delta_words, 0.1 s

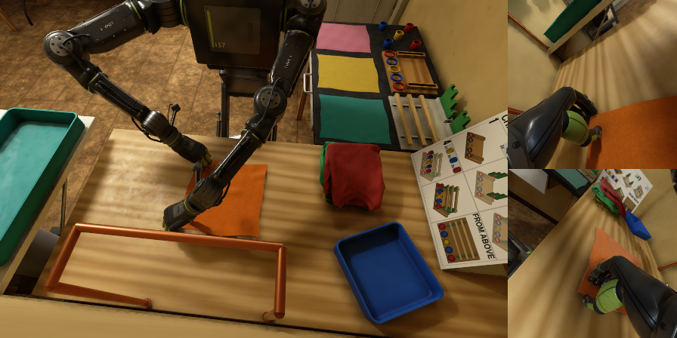R -200 795 514, 1 100 0, 97 -1 -26, 27, tips 15 27 125, 21 69 126, 4 69 125, -13 67 122, -28 70 110. L -231 796 282, -3 100 -1, 97 3 23, 26, tips 15 -27 124, 21 -66 125, 4 -69 125, -13 -67 122, -28 -69 109. Base. Camera 812, 0 86 52, 100 0 0

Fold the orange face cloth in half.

R left 2 down 4 away 1 tipaway 0 close 12t501508498i500495498m500497499r500496500l500495500 L left 1 down 3 tipaway 0 close 11t501489498i500505499m500503500r500504500l500504500 B500500500
